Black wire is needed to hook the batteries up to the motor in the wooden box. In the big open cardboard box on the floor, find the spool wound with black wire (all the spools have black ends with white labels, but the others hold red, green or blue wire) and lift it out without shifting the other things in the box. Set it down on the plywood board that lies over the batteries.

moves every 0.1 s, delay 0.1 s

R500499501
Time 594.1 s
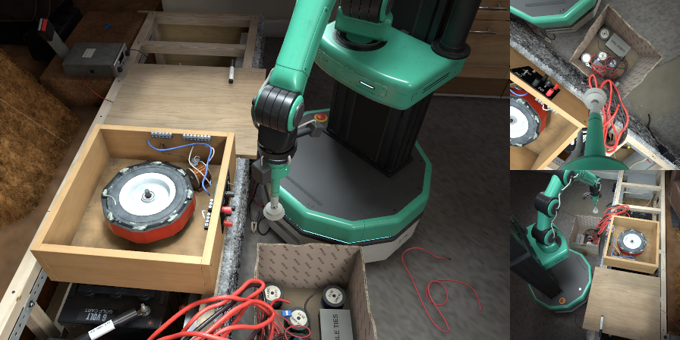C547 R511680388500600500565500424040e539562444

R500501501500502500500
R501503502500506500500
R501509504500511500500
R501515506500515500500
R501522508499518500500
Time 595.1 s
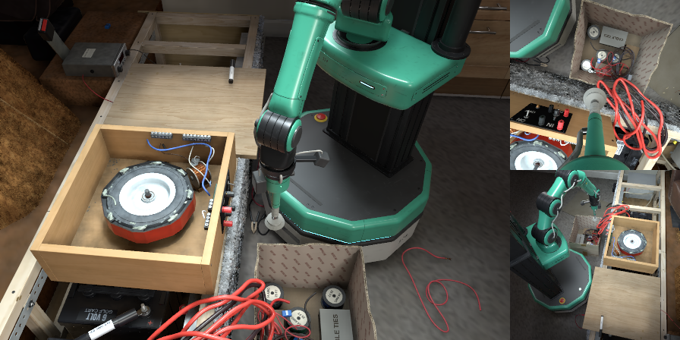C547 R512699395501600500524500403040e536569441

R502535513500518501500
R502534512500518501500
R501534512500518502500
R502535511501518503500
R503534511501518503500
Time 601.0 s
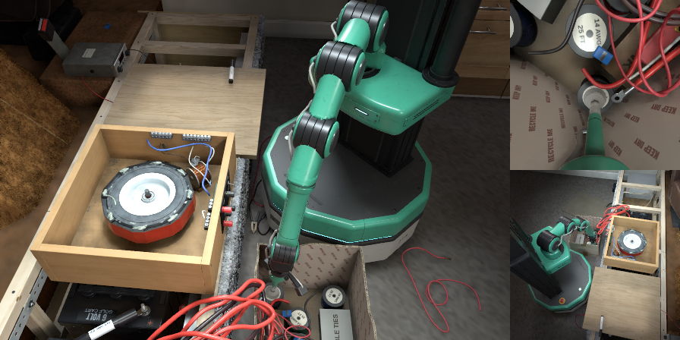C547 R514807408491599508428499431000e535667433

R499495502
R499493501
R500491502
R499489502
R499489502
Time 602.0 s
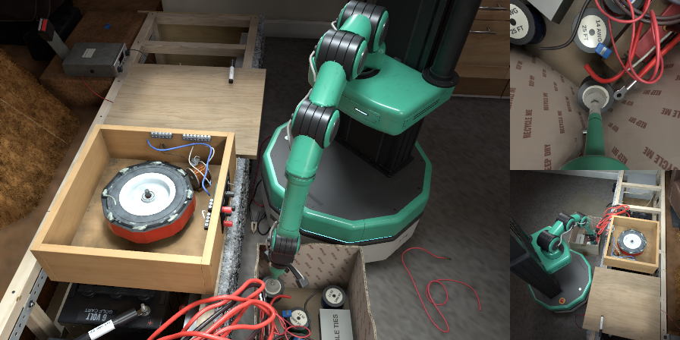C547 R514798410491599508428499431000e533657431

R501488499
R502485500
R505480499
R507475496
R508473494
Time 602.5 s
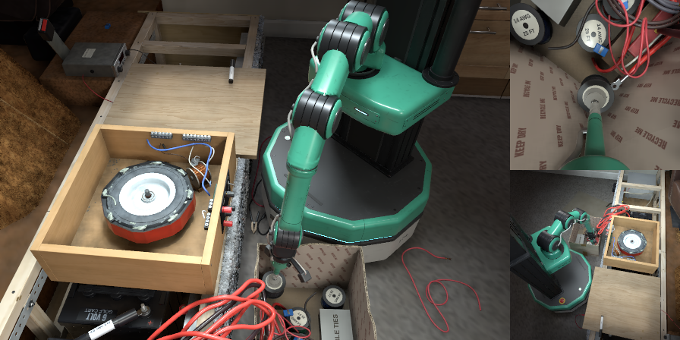C547 R515790410491599508428499431000e533648430

R507475494501500499500
R506482495
R504488496
R502494499
hold
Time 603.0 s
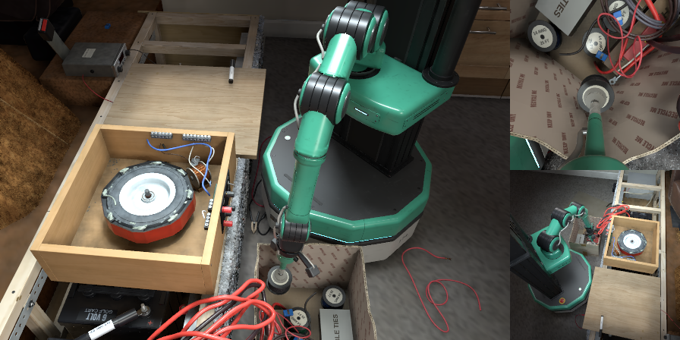C547 R519779407491599509428500431000e536637428

hold
hold
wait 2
R499501499
hold
hold
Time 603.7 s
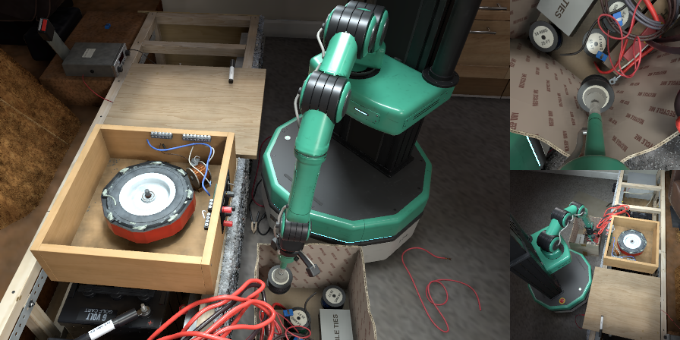C547 R519779407491599509428500431000e536637428

hold
R500494499
R500487499
R500475498
R500463497
R501453495499500499500
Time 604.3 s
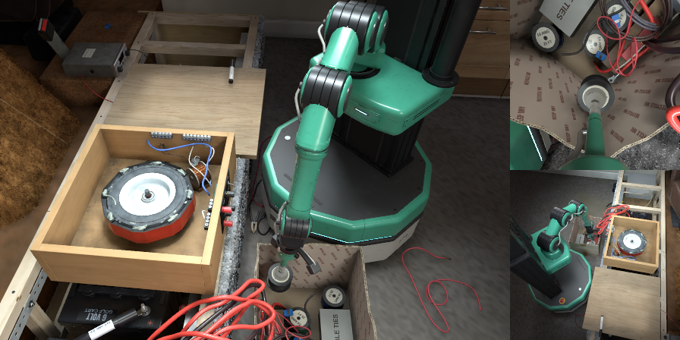C547 R519773406491599509428500431000e536632428

R502448496499500498500
R500446497498500497500
R499446501498500497500
R499447509498500497500
R499448516498500497500
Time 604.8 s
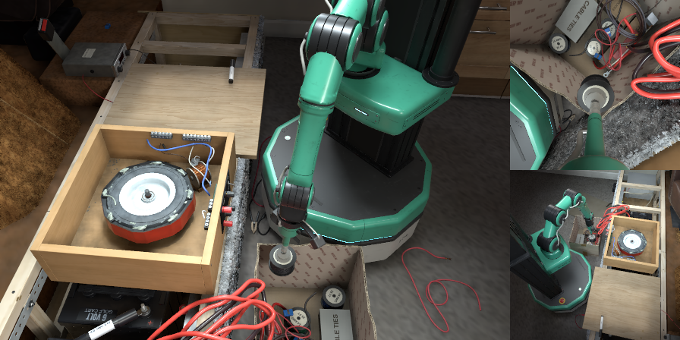C547 R519745405494600504428499431000e537606434

R499450522498500497500
R499452525499500497500
R497454529
R496456532
R496458535
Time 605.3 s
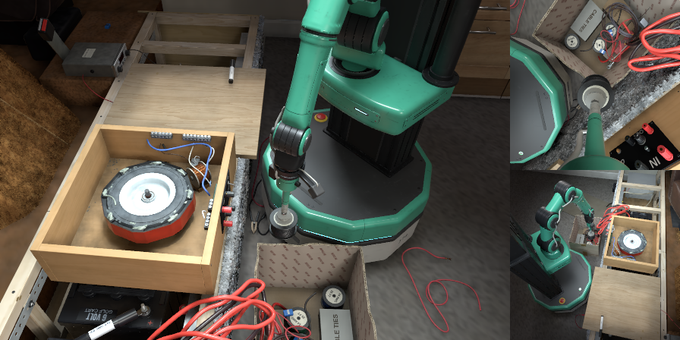C547 R518719417498600500428499431000e540582452

R494460538
R491462540
R487465541
R483467541
R480470542
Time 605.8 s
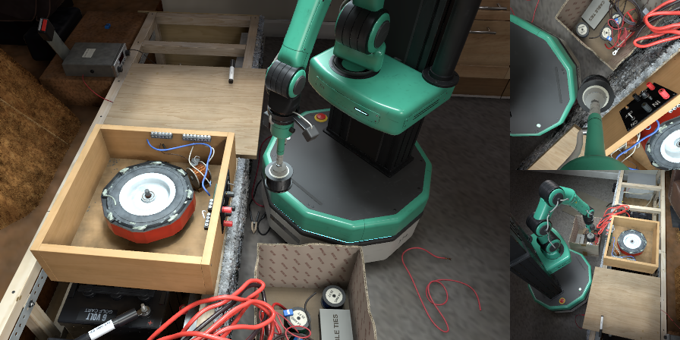C547 R515697438498600500428499431000e547566474

R477474544
R476478546
R474482547
R473487548
R471493549
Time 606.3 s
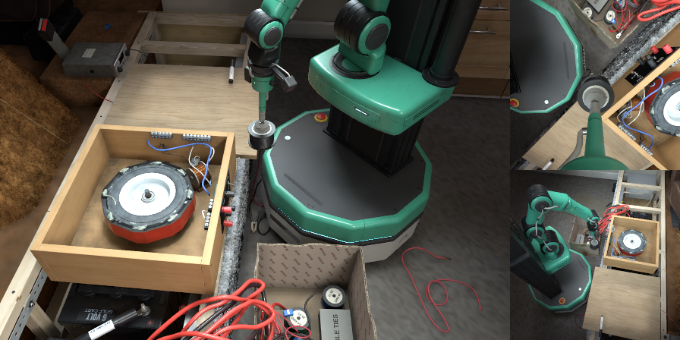C547 R503684461499600500428499431000e554561489

R470499549
R470505549
R470510548
R470516547
R471520545
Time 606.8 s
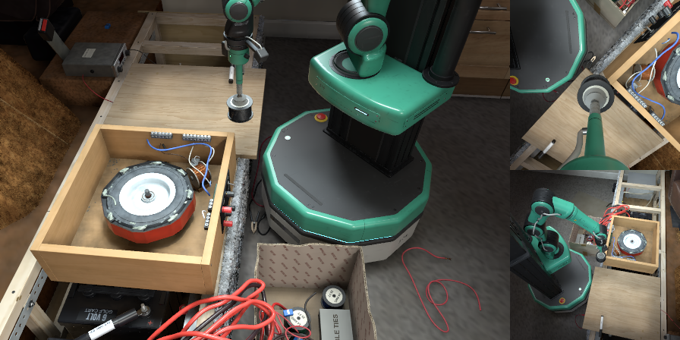C547 R488684487499600500428499431000e547562492

R472526542
R474532539
R476538536
R478541533
R479543530
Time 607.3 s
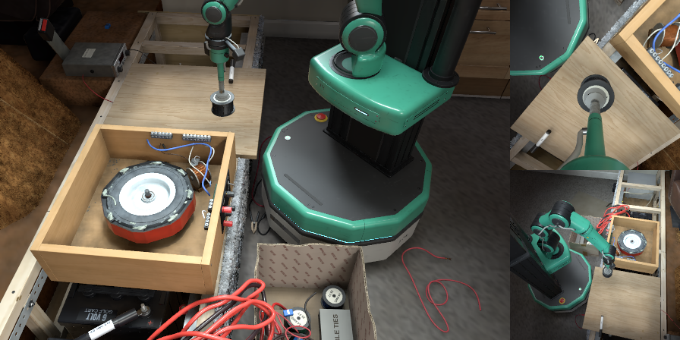C547 R475699508499600500428500431000e527571500

R481542527
R485538520
R489532513
R493524507
R497516504
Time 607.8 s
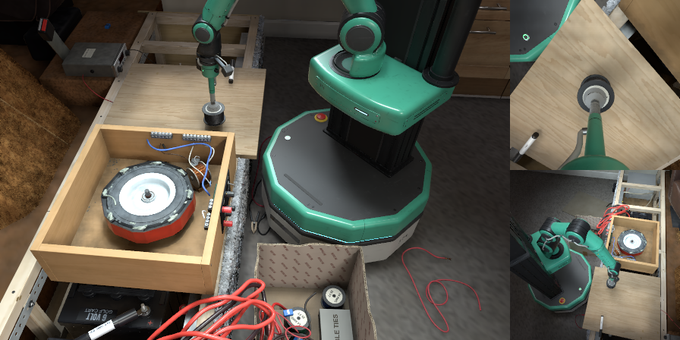C547 R467719520499600501428500431000e511586508

R498510502
R498506500
R499503500
hold
hold
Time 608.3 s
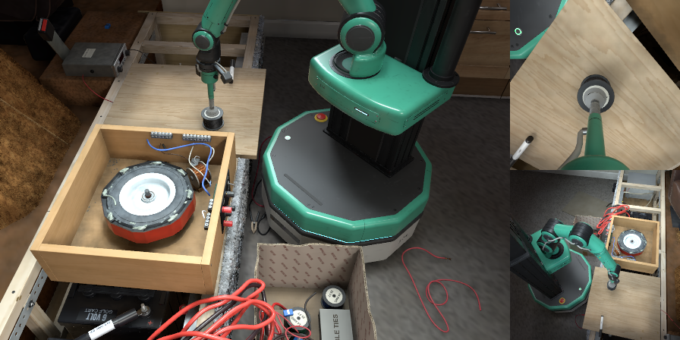C547 R466724521498600502428500431000e509589509

R500503500499500499530
hold
hold
hold
R501498500
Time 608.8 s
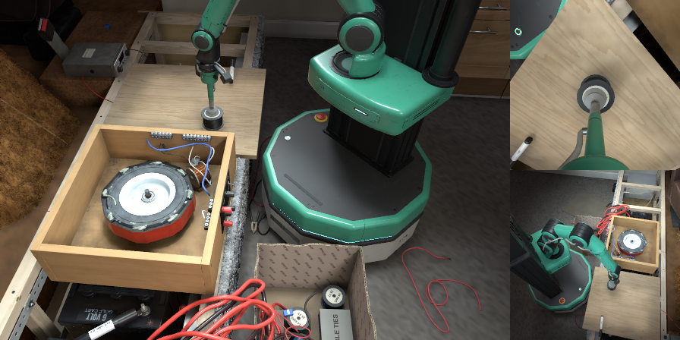C547 R465724521499600501428500431040e509590509

R501494500
R500487500
R500479499
R502470498
R505462498
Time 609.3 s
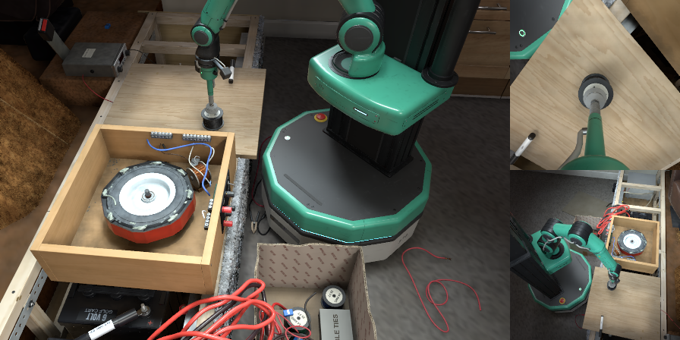C547 R466719521499600501428499431040e511586509

R508462498
R510468497
R509476497
R506484498
R503492499
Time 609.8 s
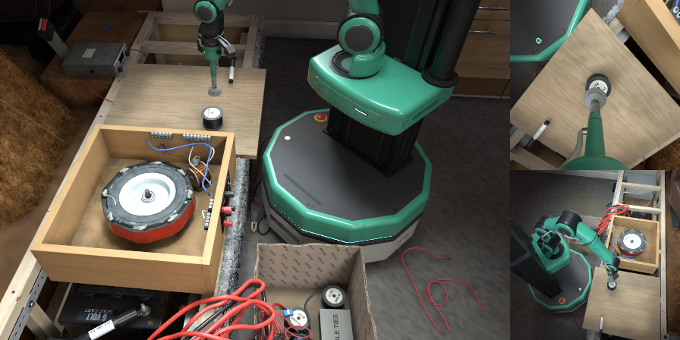C547 R470702520498600501428499431040e523575505

R501497500
hold
hold
hold
hold
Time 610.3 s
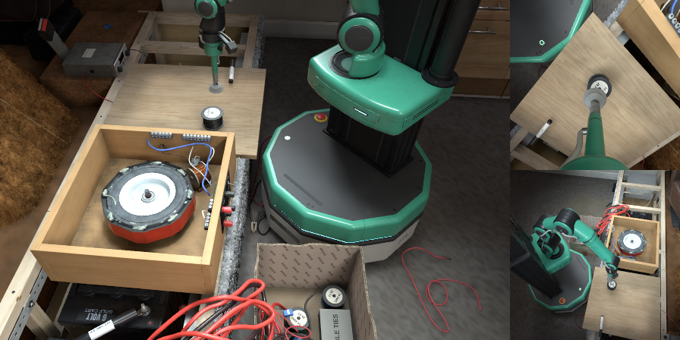C547 R470700520499600501428500431040e524573505

hold
hold
hold
hold
hold
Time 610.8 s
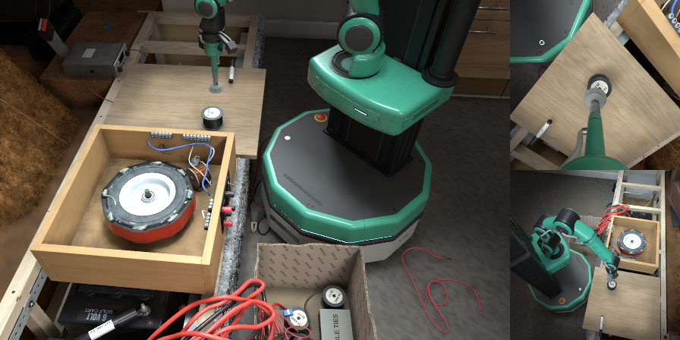C547 R470700520499600501428500431040e524573505

done
